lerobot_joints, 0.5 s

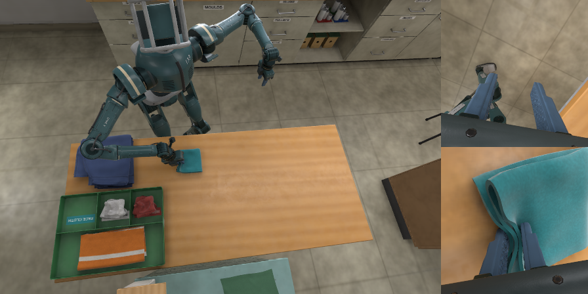R joints 70 65 -105 123 -120 48 99, 366 -202 19, 20 29 -94, 52 78 35, 18. L joints 97 100 -97 121 -91 90 -88, 306 447 176, 1 0 -100, 94 -34 1, 44. Torso joints 412. Base. Camera 782 -397 1323, -24 30 -92, 64 76 8
{"right_j1.pos": 70.5, "right_j2.pos": 64.9, "right_j3.pos": -104.6, "right_j4.pos": 122.7, "right_j5.pos": -119.6, "right_j6.pos": 48.3, "right_j7.pos": 99.4, "right_grip.pos": 16, "left_j1.pos": 97.5, "left_j2.pos": 99.5, "left_j3.pos": -97.3, "left_j4.pos": 120.7, "left_j5.pos": -91.0, "left_j6.pos": 90.3, "left_j7.pos": -88.3, "left_grip.pos": 40, "t1.pos": 411.9, "forward.pos": 0.0, "left.pos": 0.0, "turn_left.pos": 0.0}

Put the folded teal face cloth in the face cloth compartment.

{"right_j1.pos": 70.6, "right_j2.pos": 64.6, "right_j3.pos": -104.6, "right_j4.pos": 122.3, "right_j5.pos": -118.7, "right_j6.pos": 48.9, "right_j7.pos": 99.0, "right_grip.pos": 6, "left_j1.pos": 97.5, "left_j2.pos": 99.4, "left_j3.pos": -97.3, "left_j4.pos": 120.7, "left_j5.pos": -91.0, "left_j6.pos": 90.4, "left_j7.pos": -88.2, "left_grip.pos": 40, "t1.pos": 411.6, "forward.pos": 0.0, "left.pos": 0.0, "turn_left.pos": 0.0}
